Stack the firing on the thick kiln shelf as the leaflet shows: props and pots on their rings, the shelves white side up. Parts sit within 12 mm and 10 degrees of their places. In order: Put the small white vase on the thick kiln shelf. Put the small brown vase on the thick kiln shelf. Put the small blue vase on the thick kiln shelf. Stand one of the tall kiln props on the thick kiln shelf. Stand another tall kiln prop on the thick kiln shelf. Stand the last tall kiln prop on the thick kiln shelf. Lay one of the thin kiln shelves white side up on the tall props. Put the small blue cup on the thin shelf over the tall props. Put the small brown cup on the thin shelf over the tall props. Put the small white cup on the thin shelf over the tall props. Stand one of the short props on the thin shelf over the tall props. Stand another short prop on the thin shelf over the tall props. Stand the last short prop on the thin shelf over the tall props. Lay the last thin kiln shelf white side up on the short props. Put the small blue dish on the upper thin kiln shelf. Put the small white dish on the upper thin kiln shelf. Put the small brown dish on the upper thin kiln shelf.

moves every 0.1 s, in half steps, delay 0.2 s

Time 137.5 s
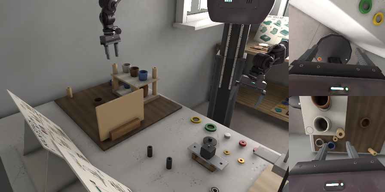C529 R454595541508599492429500429053e501484583 L621631470474596489411480540110e714548508

R495558517480548489500
R494556513483544493500
R496554511487534496500
R497552509490522498500
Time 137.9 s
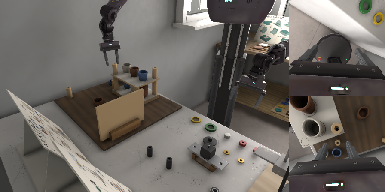C529 R453608545511596474408500461053e500488582 L621631470474596489411480540110e714548508

R501556506494512499500
R503556504
R502544502
R502528500500500502500
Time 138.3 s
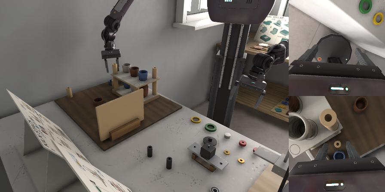C529 R452621547509594466403501475053e498494579 L621631470474596489411480540110e714548508

R504512499
hold
hold
hold
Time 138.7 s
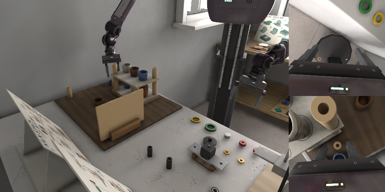C529 R452626547509594467403500475053e496499576 L621631470474596489411480540110e714548508

R500512500
R500528500
R502542498
R502550498
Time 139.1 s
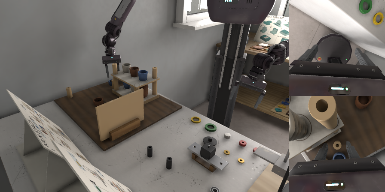C529 R452629547509594467403500475053e496500575 L621631470474596489411480540110e714548508

R502548500
R503538504
R503524504
R502514502
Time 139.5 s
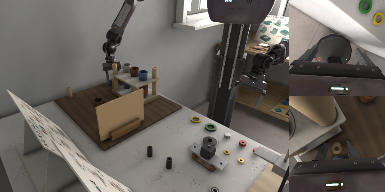C529 R452639546509594467403500475053e494509569 L621631470474596489411480540110e714548508

R502506500
hold
hold
R502498502500500500469
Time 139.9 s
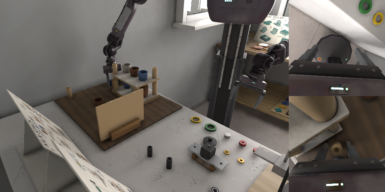C529 R452642546509594466403500475053e494513567 L621631470474596489411480540110e714548508

hold
R502498500
hold
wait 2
R502494502
